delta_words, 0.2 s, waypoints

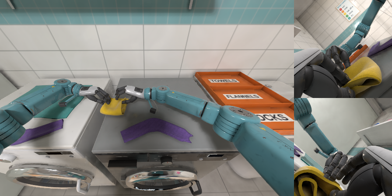R -140 342 392, -76 64 9, -64 -77 8, 23, tips 15 27 124, 21 64 126, 4 66 125. L -217 360 392, 65 76 -2, -76 65 3, 5, tips 15 -33 125, 22 -52 126, 7 -53 127. Base. Head 0 40. Camera 394, 0 65 76, 100 0 0

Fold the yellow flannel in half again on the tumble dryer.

R right 4 down 5 tipaway 1 close 8t500504500i500493499m500495500 L right 0 close 5t504462482i496525487m497514492 B500500500 E501500
